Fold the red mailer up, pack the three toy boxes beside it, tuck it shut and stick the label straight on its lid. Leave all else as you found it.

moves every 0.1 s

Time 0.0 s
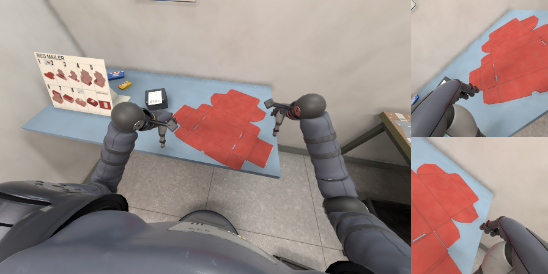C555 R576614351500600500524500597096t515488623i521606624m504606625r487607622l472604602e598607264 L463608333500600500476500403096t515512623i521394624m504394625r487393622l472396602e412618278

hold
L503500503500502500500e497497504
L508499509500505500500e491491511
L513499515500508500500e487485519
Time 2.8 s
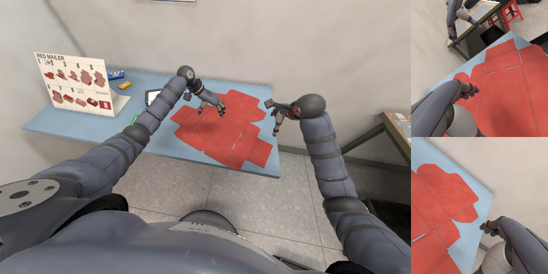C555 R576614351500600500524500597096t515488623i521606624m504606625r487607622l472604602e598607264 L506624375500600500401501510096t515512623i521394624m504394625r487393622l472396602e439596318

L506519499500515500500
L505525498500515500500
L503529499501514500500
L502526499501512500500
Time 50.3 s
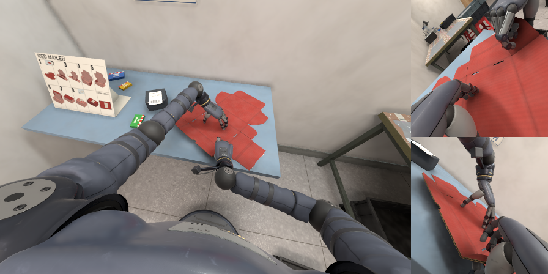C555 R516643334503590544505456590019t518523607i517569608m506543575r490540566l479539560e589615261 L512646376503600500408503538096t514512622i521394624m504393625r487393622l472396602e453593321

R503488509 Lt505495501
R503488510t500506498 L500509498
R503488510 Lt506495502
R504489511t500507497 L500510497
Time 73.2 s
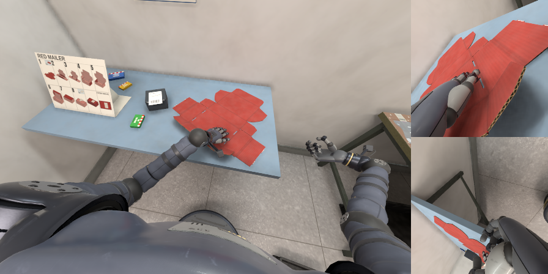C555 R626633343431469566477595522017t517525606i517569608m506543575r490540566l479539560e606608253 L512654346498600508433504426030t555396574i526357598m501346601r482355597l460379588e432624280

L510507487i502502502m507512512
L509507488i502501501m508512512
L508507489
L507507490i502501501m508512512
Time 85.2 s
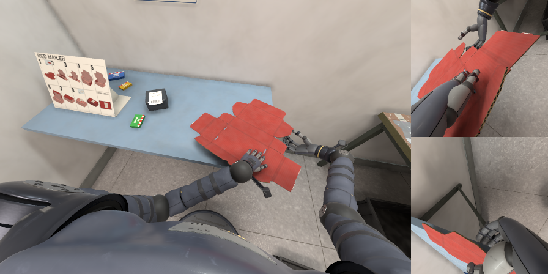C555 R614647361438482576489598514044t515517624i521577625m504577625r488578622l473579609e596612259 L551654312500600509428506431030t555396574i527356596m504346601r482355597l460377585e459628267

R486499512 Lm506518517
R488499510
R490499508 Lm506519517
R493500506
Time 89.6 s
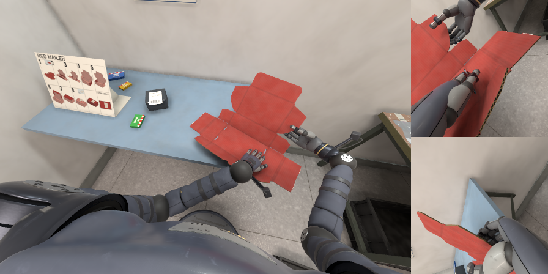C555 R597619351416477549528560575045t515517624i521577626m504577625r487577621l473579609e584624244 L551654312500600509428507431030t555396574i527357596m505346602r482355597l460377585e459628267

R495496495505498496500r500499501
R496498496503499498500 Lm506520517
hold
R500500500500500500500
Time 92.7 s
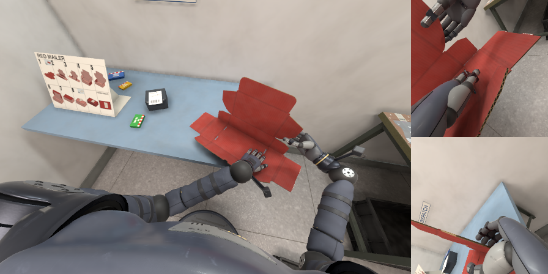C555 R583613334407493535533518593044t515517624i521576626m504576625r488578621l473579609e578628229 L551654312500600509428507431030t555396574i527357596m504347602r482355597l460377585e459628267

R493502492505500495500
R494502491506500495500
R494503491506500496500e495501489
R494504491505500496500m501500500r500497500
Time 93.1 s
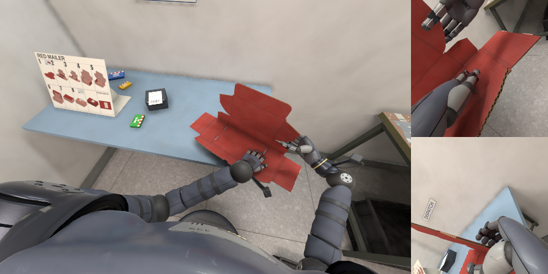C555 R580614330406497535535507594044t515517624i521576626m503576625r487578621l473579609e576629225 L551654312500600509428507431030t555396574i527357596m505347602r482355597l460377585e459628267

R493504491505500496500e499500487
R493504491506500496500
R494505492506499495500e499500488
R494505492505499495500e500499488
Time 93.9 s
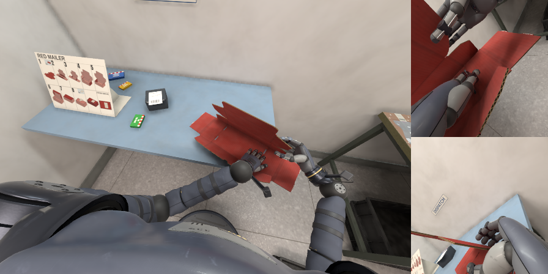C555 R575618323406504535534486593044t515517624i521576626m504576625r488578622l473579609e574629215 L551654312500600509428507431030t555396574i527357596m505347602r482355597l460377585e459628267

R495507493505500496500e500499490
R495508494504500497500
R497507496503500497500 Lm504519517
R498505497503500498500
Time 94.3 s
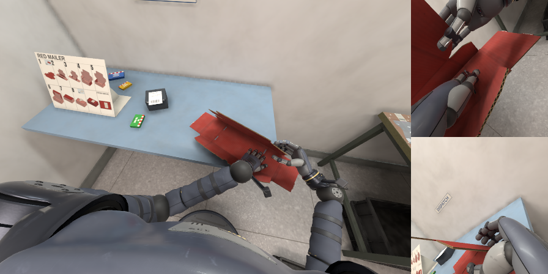C555 R572620320407507535533478592044t515517624i521576626m504576625r488577622l473579609e572628212 L551654312500600509428507431030t555396574i527357596m504347602r482355597l460377585e459628267

hold
R500502500
Rr499498500
hold
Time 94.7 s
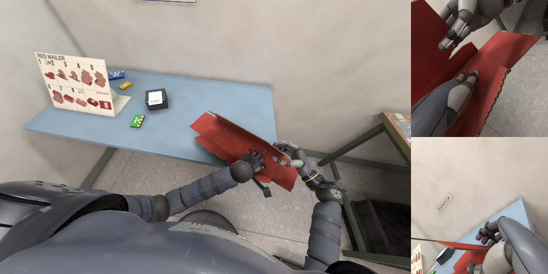C555 R572621320407507535533477592044t515517624i521576626m504576625r487577622l473579609e572628212 L551654312500600509428507431030t555396574i527357596m504346602r482355597l460377585e459628267

R501501501
Lm505520517
Rr500499499
hold
hold
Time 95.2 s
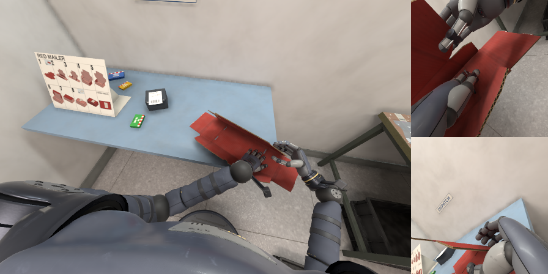C555 R572621320407507535533477592044t515517624i521576626m504576625r487577621l473579609e572628212 L551654312500600509428507431030t555396574i527357596m504347602r482355597l460377585e459628267

Rr500499500
hold
R500502500500500499500e505498497
R499503499501500498500r500499500e506498494
R498504498502500498500
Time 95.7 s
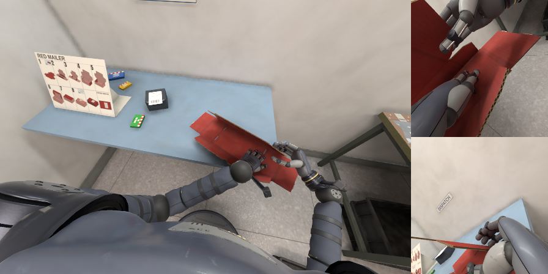C555 R572621320407508535533476591044t515517624i521576626m504576625r487577621l473579609e573628211 L551654312500600509428507431030t555396574i527357596m504347602r482355597l460377585e459628267

R498505497503500499500
R498504498502500499500
hold
R501500502499500501500
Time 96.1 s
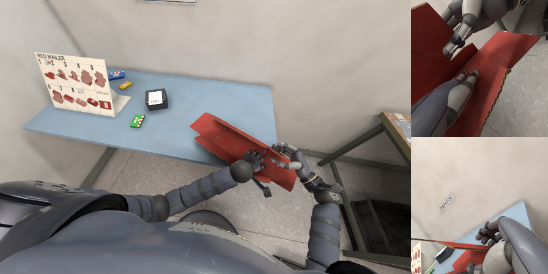C555 R571622318407509536532472590044t515517624i521576626m504576625r487577621l473579609e572628210 L551654312500600509428507431030t555396574i527357596m504347602r482355597l460377585e459628267

R503498504497500502500 Lm505519517
R504496506496499503500
R506495508495499504500
R508494509494500505500
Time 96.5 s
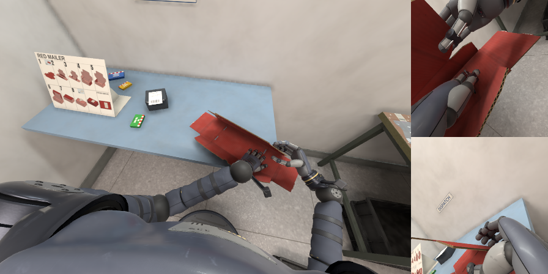C555 R572620320406507535533478592044t515517624i521576626m504576625r487577621l473579609e574628212 L551654312500600509428507431030t555396574i527357596m504346601r482355597l460377585e459628267

R509493510493500506500 Lm505520518
R509494511492500506500
R509494511492500506500
R509494511492500506500
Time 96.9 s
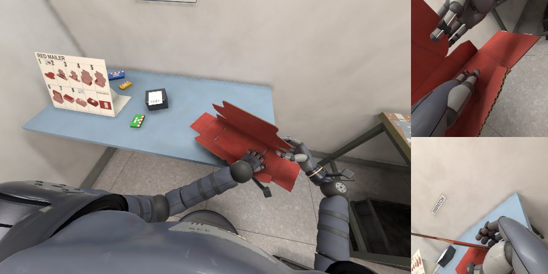C555 R576617324406502534534491594044t515517624i521576626m504576625r487577621l473579609e580627214 L551654312500600509428507431030t555396574i527357596m504346602r482355597l460377585e459628267

R509495512492500506500
R509496513493500506500 Lm505520517
R509496513493500505500
R509496513492500506500r500500501
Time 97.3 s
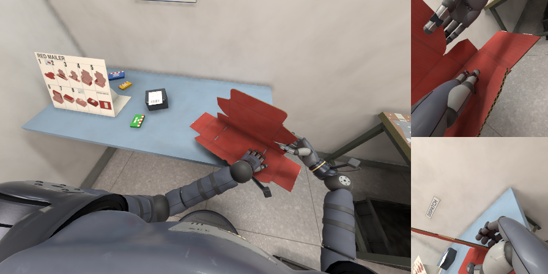C555 R579615329406498534534504594044t515517624i521576626m504576625r487577621l473579609e585625218 L551654312500600509428507431030t555396574i527357596m504347602r482355597l460377585e459628267

R510497512492501506500
R510499512494501505500
R510500512497500503500
R510501511498500501500
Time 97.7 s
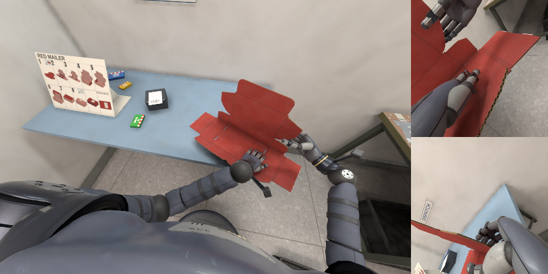C555 R583613334406494535534514593044t515517624i521576626m504576625r487578622l473579609e590624222 L551654312500600509428507431030t555396574i527357596m504347602r482355597l460377585e459628267

R510501510r500499499
R509502508499500501500
R507502506r500500499
R505501504
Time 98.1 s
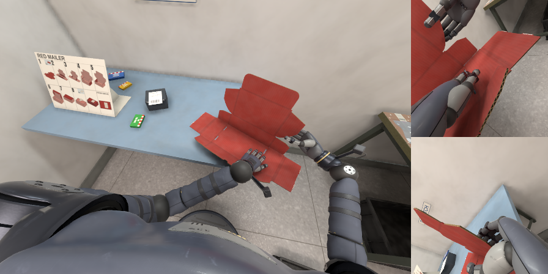C555 R587614337406494535533516593044t515517624i521576626m504577625r487577621l473579609e591623225 L551654312500600509428507431030t555396574i527357596m504347602r482355597l460377585e459628267

hold
R501501502
hold
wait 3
R499501498
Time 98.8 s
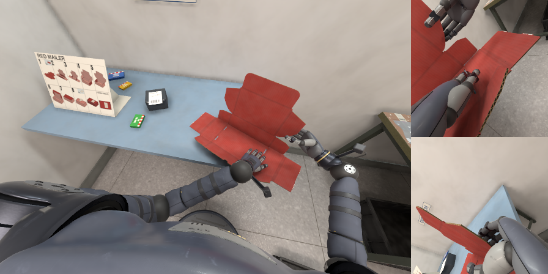C555 R587614338406494535533516593044t515517624i521576626m504577625r487577621l473579609e592623226 L551654312500600509428507431030t555396574i527357596m504347602r482355597l460377585e459628267

R498500496
R496500494500500499500
R495499492501500499500
R494500490501500499500
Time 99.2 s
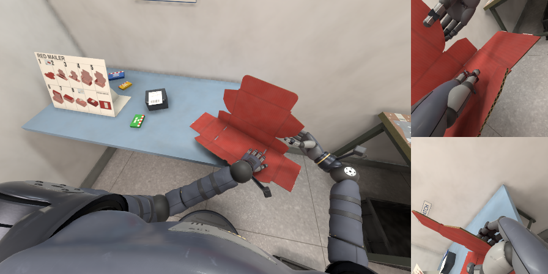C555 R585613335406495535534515593045t515517624i521576626m504577625r487578621l473579609e591623223 L551654312500600509428507431030t555396574i527357596m504347602r482355597l460377585e459628267

R494500490502500499500
R493501490504500497500
R492502490506500496500
R492503490506500495500
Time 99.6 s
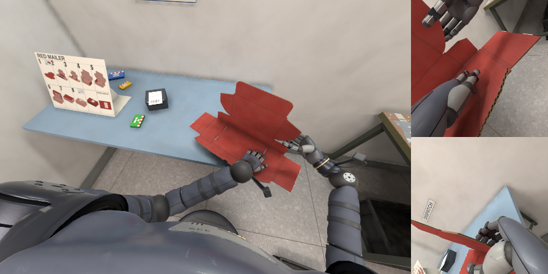C555 R582614330406497535534508594044t515517624i521576626m504577625r487578621l473579609e587625218 L551654312500600509428507431030t555396574i527357596m504347602r482355597l460377585e459628267

R492504490507500495500 Lm505519516
R493505491507500495500r501498501
R493505492507500495500
R492506491506500495500
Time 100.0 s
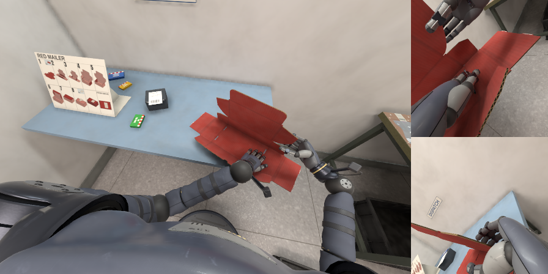C555 R578615326406501535535496594044t515517624i521576626m504577625r488578622l473579609e582626215 L551654312500600509428507431030t555396574i527357596m504347602r482355597l460377585e459628267

R492507491506500495500r500497500
R492507492506500495500
R493507492507499495500r499498499
R493507492507499495500 Lm505519517
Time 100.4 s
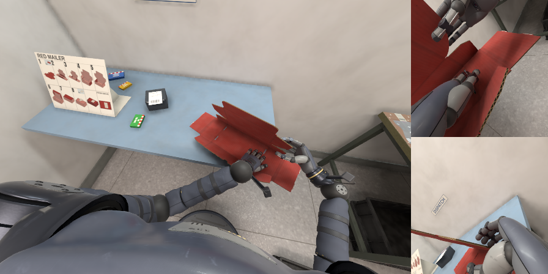C555 R575618322407505535534484593044t515517624i521576626m504577625r488577622l473579609e577627212 L551654312500600509428507431030t555396574i527357596m504347602r482355597l460377585e459628267

R493508492506500495500
R493508492505500496500
R494508492505500496500e493500493
R494509492504500497500
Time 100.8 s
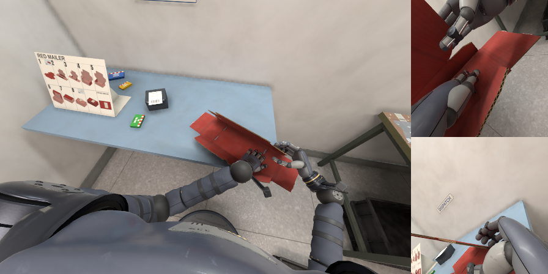C555 R572621318407508536533473591044t515517624i521576626m504577625r487578621l473579609e573628210 L551654312500600509428506431030t555396574i527357596m504346601r482355597l460377585e459628267

R494510492503500498500e498498490
R495510493
R496510494e503498491 Lm505520518
R496508496
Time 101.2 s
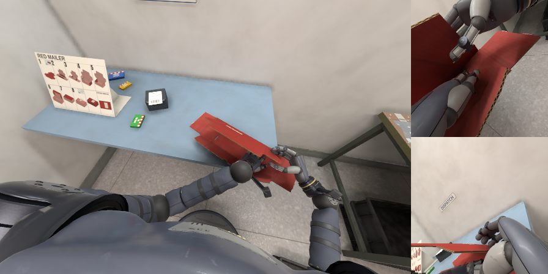C555 R570625315407509536532470590044t515517624i521576626m504577625r487578622l473579609e572627206 L551654312500600509428507431030t555396574i527357596m504346601r482355597l460377585e459628267

R498506497r501498500
R499504499l499500500
hold
Rr500496500
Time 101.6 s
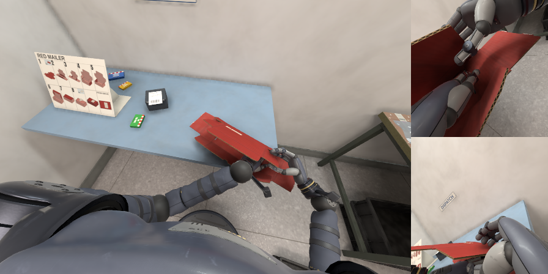C555 R569626314407509537532470590044t515517624i521576626m504577625r488579622l472580609e572627205 L551654312500600509428507431030t555396574i527357596m504346602r482355597l460377585e459628267

hold
Rl500499499
Rr499496499
hold
Rr499495499
Rl500500501
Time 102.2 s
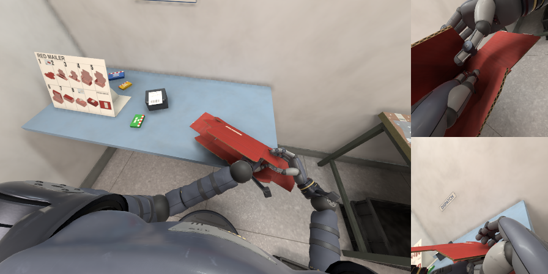C555 R569626314407509536532470590044t515517624i521576626m504577625r487578621l472579608e572627205 L551654312500600509428507431030t555396574i527357596m504346602r482355597l460377585e459628267

Rl501499501
Rl501500501
hold
Rr500495499
Lm505521517
hold
Rr500495500
Lm505520517
Rr500495500l500500499 Lm505521518
hold
Rr500495499
Lm505520518
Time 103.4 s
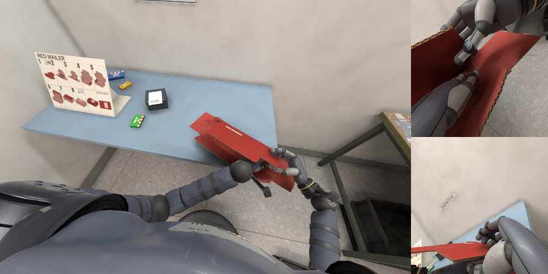C555 R569626314407509537532470590044t515517624i521576626m504577625r488578622l473579609e572627205 L551654312500600509428507431030t555396574i527357596m505347602r482355597l460377585e459628267

R501499503
R503496505l500500501
R506494507
R507492509
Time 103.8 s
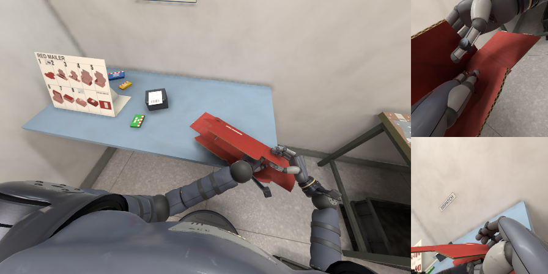C555 R570624315407509536532470590044t515517624i521576626m504577625r488575621l473580609e573627206 L551654312500600509428507431030t555396574i527357596m505346602r482355597l460377585e459628267

R508491510498500502500
R509490511495500503500r499499500 Lm505520517
R510490511493500505500r499500500
R510491512492500507500r500501500
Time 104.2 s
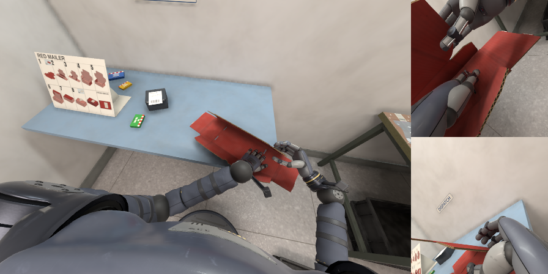C555 R573620320407507536533477592044t515517625i521576626m504577625r487574621l473579610e578626209 L551654312500600509428507431030t555396574i527357596m505347602r482355597l460377585e459628267

R511492512491500508500
R511492512490500507500r500501500
R511493513491500507500r500501501 Lm504520517
R511494514491500507500r500501501
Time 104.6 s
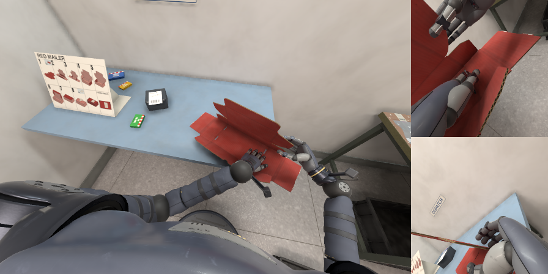C555 R577616324406502535534493594044t515517625i521576626m504577625r487576621l473579610e585625212 L551654312500600509428507431030t555396574i527357596m505347602r482355597l460377585e459628267

R511495514491500507500r500501500
R512495515492500506500r500501500
R512498515493500506500
R512500516494500505500
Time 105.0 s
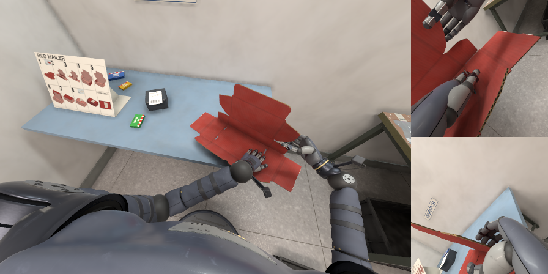C555 R582614330406497534534507594044t515517625i521576626m504577625r487578622l473579610e592622217 L551654312500600509428507431030t555396574i527357596m504347602r482355597l460377585e459628267

R512501516495500503500
R512502516496500502500
R513503514497501502500
R514503511498501502500
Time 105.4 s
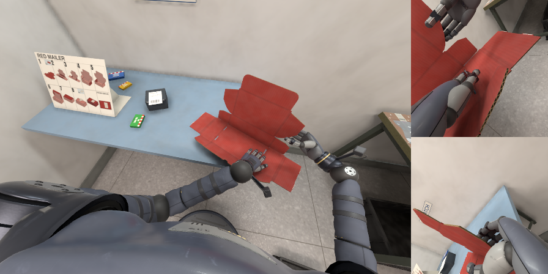C555 R587614337406495535534514593044t515517625i521576626m504577625r487578622l473579610e595621223 L551654312500600509427507431030t555396574i527357596m504347602r482355597l460377585e459628267

R515504506
R516507503501500499500
R517509500 Lm504519516
R516509498502500499500
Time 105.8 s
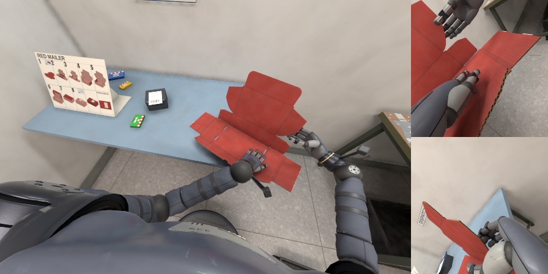C555 R593616338406495535534514593044t515517625i521576626m504577625r487578622l473579610e597620226 L551654312500600509427507431030t555396574i527357596m504347602r482355597l460377585e459628267

R515509497502500498500
R514509495
R514508492501500499500
R514508490501500499500
